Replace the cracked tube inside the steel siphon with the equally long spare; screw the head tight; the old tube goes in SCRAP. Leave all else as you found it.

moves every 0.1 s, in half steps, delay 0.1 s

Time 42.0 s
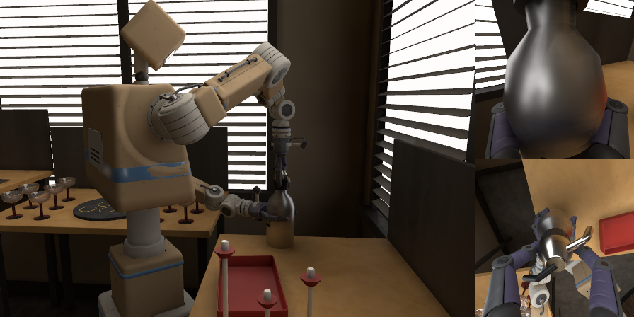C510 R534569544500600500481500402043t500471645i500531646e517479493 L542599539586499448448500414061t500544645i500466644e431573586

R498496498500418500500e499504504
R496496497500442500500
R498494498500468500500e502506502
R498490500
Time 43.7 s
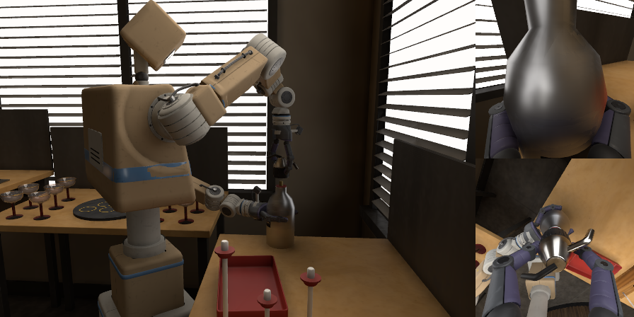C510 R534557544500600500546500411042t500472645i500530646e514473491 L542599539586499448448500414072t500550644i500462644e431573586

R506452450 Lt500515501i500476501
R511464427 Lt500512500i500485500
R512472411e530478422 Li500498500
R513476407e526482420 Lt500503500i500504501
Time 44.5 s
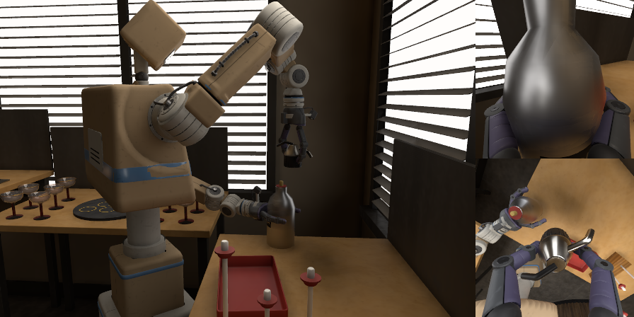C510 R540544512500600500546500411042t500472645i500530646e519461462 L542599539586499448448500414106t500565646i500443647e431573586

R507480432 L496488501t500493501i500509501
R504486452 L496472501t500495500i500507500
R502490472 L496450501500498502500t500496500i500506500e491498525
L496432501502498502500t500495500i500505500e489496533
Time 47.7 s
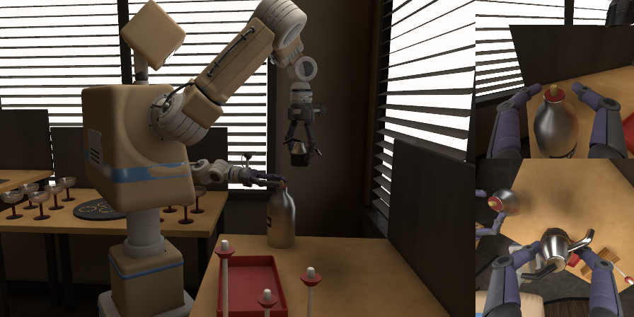C510 R542540499500600500546500411042t500472645i500530646e519459448 L534571543589507456455500410045t500534646i500473647e420573599

Lt500494500i500505500
Lt500494500
Li500505500
Lt500494500i500505500
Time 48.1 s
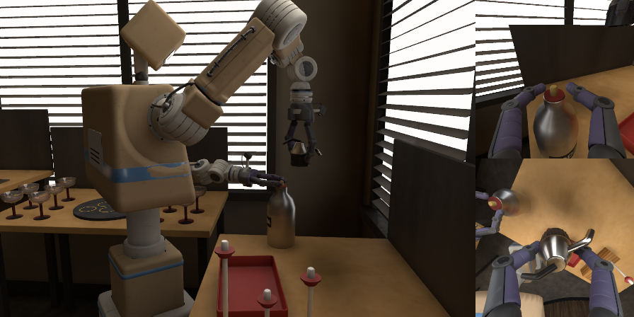C510 R542540499500600500546500411042t500472645i500530646e519459448 L534571543589507456455500410030t500525646i500479647e421573599

Lt500494500i500505500
Lt500494500i500505500
Lt500494500i500505500
Lt500494500i500505500
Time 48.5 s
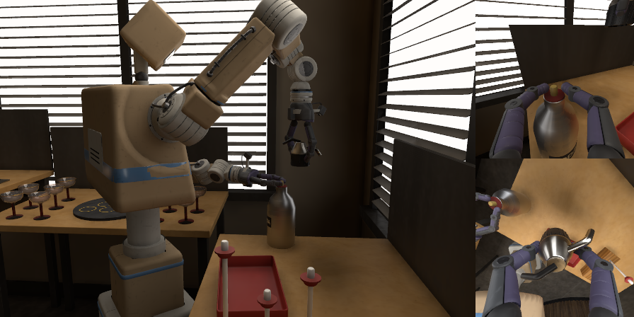C510 R542540499500600500546500411042t500472645i500530646e519459448 L534571543589507456455500410018t500518646i500484647e420573599

Lt500494500i500505500
Lt500494500i500502500
Lt500496498i500507497
Lt500492495i500515493
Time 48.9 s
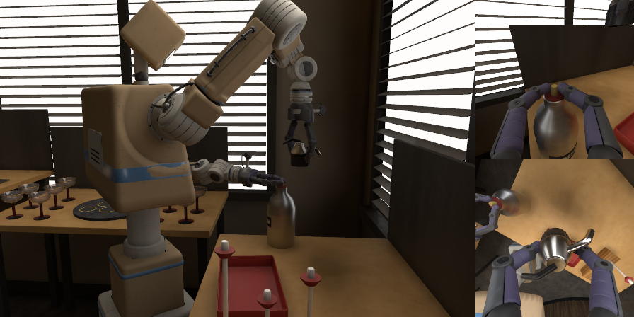C510 R542540499500600500546500411042t500472645i500530646e519459448 L534571543589507456455500410010t500512647i500486648e420573599

Lt500488493i500522489
Li500520491
hold
hold
L496482501
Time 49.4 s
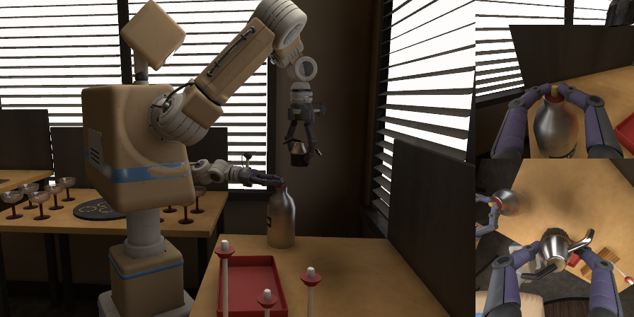C510 R542540499500600500546500411042t500472645i500530646e519459448 L534571543589507456455500410007t500512645i500488646e421573599

L496464501
L496446501500498498500e516486513
L496432499500496498500
L496416499500496500500
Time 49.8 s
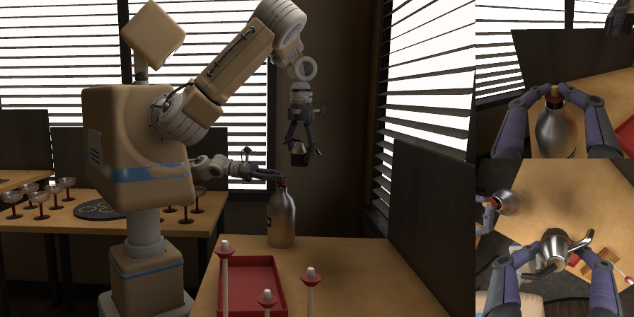C510 R542540499500600500546500411042t500472645i500530646e519459448 L533564544590507456456500410007t500512645i500488646e422572601

L496406497500494500500
L496406497500494500500
L496408499500494500500
L498408500e548460514
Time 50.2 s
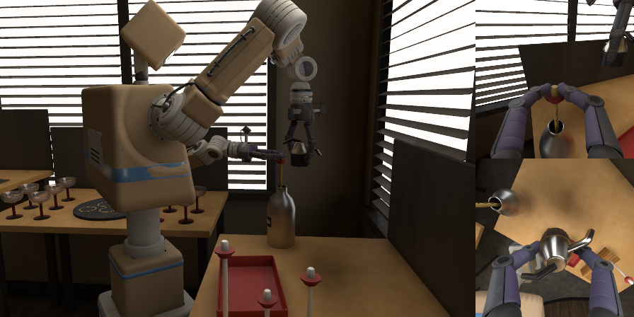C510 R542540499500600500546500411042t500472645i500530646e519459448 L533546543591507460460500408007t500512645i500488646e428568602

L496406499500496500500e552452514
L496412499500494500500e551450510
L496422499e546450507
L496440499500496500500e536460505
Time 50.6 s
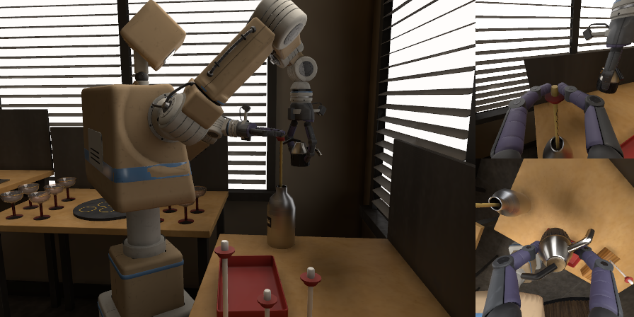C510 R542540499500600500546499411042t500472645i500530646e519459448 L533527543593507463463500407007t500512645i500488646e439559604

L496460499e524472503
L496480499e512486502
Le504496503
hold
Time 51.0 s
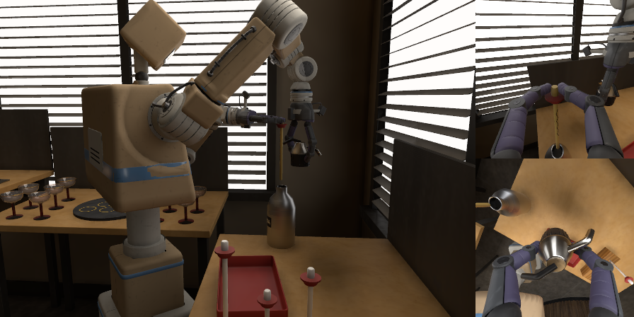C510 R542540499500600500546500411042t500472645i500530646e519459448 L533519543593507465465500406007t500512645i500488646e444552605

hold
hold
B498497494
B493490483
B488483469
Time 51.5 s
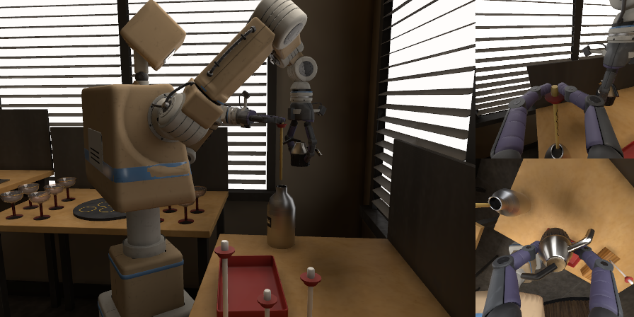C510 R542540498500600499546499411042t500472645i500530646e518459447 L533519543593507465464500407007t500512645i500488646e445552604

B484477457
R497498491 B479471446
B475467438
L498496498 B472464432
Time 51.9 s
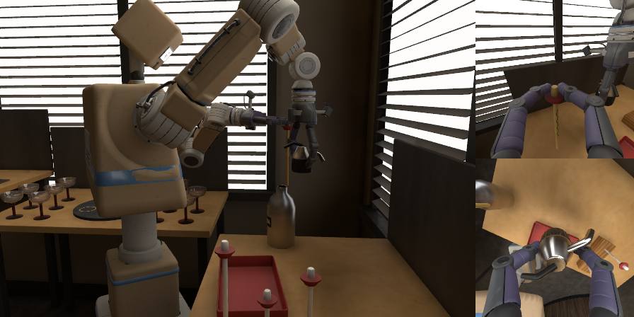C510 R539540473500600499535499406042t500472645i500530646e509459425 L536519518588507453453500412007t500512645i500488646e456552590

B470460425
B468459422
B468459421
B469459423
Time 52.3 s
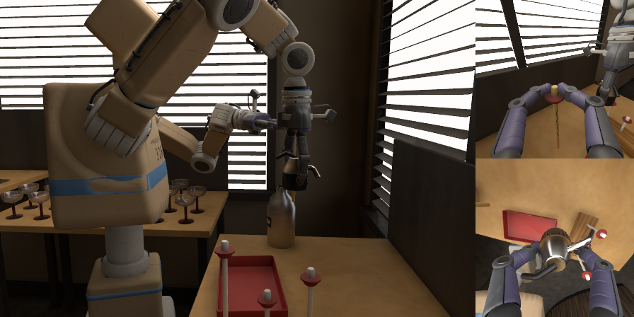C510 R526540429500600500514500401042t500472645i500530646e487459389 L533519474576507436436500423007t500512645i500488646e469552562

B471461427
B473465434
B477470443
B481475453
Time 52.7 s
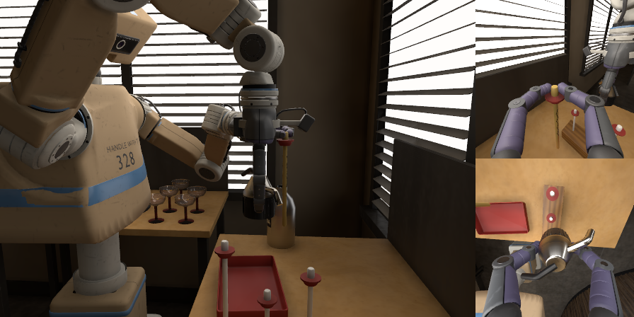C510 R503540388500600500492500400042t500472645i500530646e457459358 L520519430561507421421500439007t500512645i500488646e477552531

B486480464
B491486475
B496494489
hold
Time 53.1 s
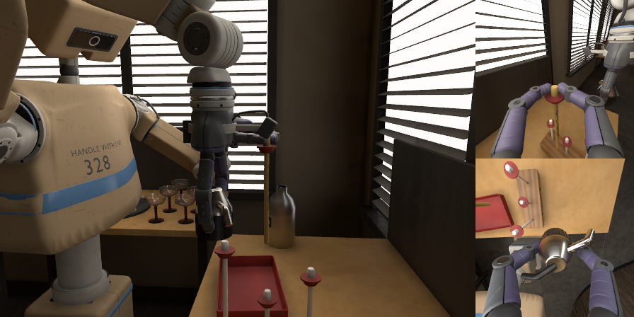C510 R488540370500600500481500402042t500472645i500530646e439459345 L509519410552507415414500448007t500512645i500488646e478552514

hold
hold
L494496497499500498500
L495496498
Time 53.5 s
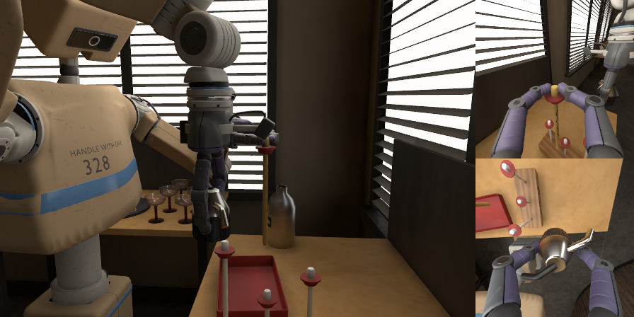C510 R488540370500600499481499402042t500472645i500530646e438459344 L509519410551507414414500449007t500512645i500488646e478552513

hold
hold
hold
Rt500528490i500456479
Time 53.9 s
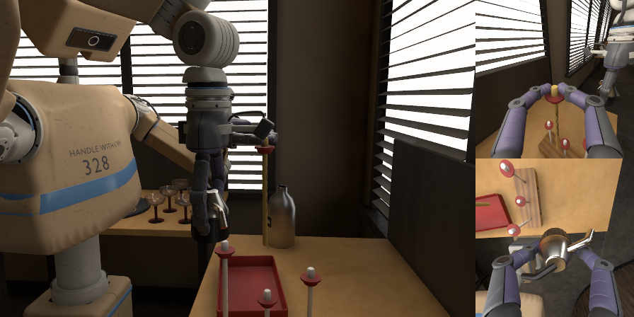C510 R488540369500600500481500402042t500472645i500530646e438459344 L509519409551507414414500449007t500512645i500488646e478553513

hold
L496498505501504497500
L495504512506512490500
L495512521512522480500
Ri500458480 L493520531518534470500
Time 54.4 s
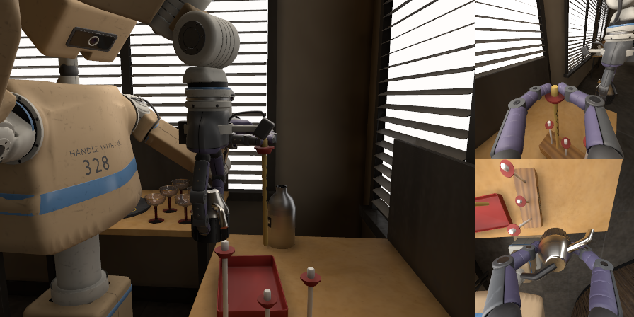C510 R488540369500600500481500402042t500471645i500530646e438459344 L508519410548507413412504452007t500512645i500488646e478552516

L490526537523544461500
L488530542525550458500
L488532542526552455500
L489534544527554452500
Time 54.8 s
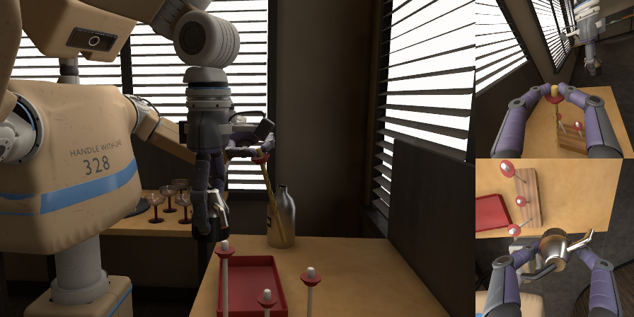C510 R488540369500600500481500402042t500471645i500530646e438459344 L506525417523512403407533482007t500512646i500488646e480547529

L490534546524554451500
L489538548521554449500
L489540548518554448500
L490542550514554445500
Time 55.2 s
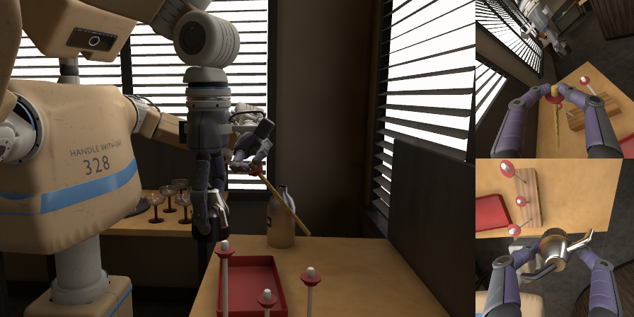C510 R488540369500600500481499402042t500471645i500530646e438459344 L504534426492526404426563523007t500512646i500488646e483537537

L491544552513552446500
L492548554509552444500
L492548554505550445500
L494552557504550446500
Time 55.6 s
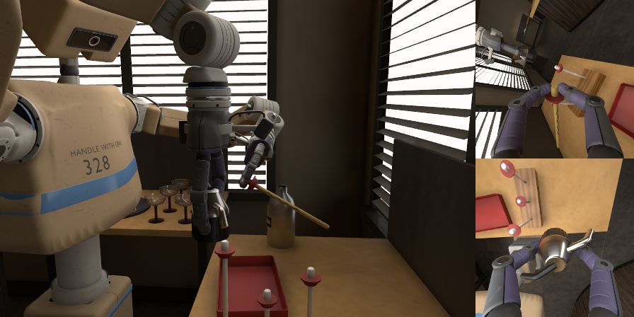C510 R488540369500600499481499402042t500471645i500530646e438459344 L502544438470541414471582549007t500512646i500488646e486525539

L497556560504552444500
L498560562504554444500
L501562563505554445500
L504564563510554445500
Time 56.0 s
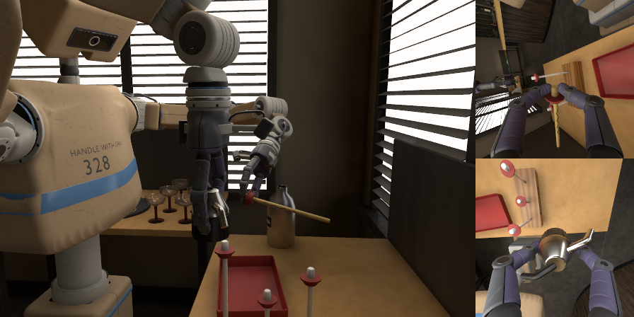C510 R488540369500600499481499402042t500471645i500530646e438459344 L501557451460557428524582552007t500512646i500488646e487516539

L504564563515554447500e507450478
L503564562519554450500e504452478
L505564563523554450500e505464479
L507564562526552450500e501474481
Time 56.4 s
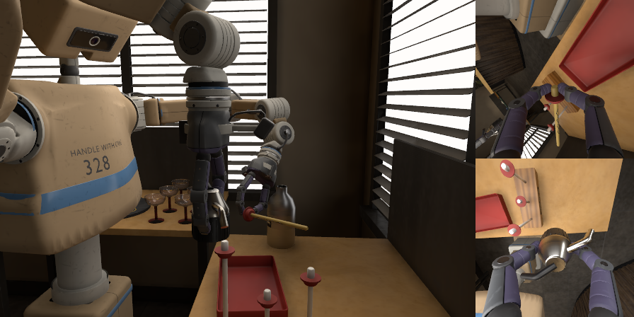C510 R488540369500600499481499402042t500471645i500530646e438459344 L503572465461578451570560539007t500512646i500488646e488506536

L508562559530550453500e502482478
L507562557534550453500e504486478
L508564554535546455500
L505570545530538462500
